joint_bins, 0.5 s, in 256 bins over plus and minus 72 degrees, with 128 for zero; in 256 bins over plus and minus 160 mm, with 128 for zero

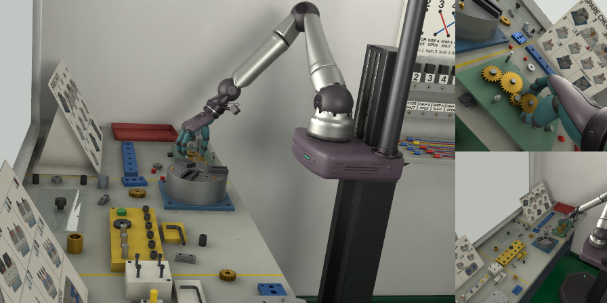R joints 84 50 53 120 -46 7 -20, 437 -183 37, 1 -1 -100, 97 25 1, 45, tips 16 16 125, 24 76 125, 6 77 124, -10 43 56, -22 42 51. Torso joints 705. Base. Camera 830 1627 631, -26 -92 -30, -97 23 11

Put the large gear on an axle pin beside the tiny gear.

127 128 127 128 128 128 128 131 127 112 130 129 136 129 128 137 130 128 128 128 128 128 128 128 128 128 128
